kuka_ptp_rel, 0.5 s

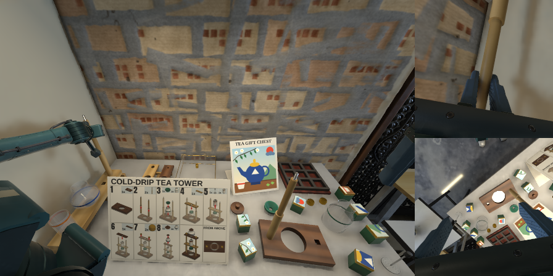R joints 106 44 -70 108 -67 115 -108, 376 -180 504, 0 0 -100, 0 100 0, 110. L joints 99 98 -115 86 27 -42 80, 409 762 306, 50 71 -50, -82 58 0, 17. Torso joints 490. Base. Head 27 33. Camera 108 41 677, 74 38 -55, 46 -89 0

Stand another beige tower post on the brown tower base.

L: PTP_REL {A1 0.58, A2 0.96, A3 3.04, A4 0.98, A5 2.61, A6 -1.82, A7 -4.50}
L: GRIP(1.0)
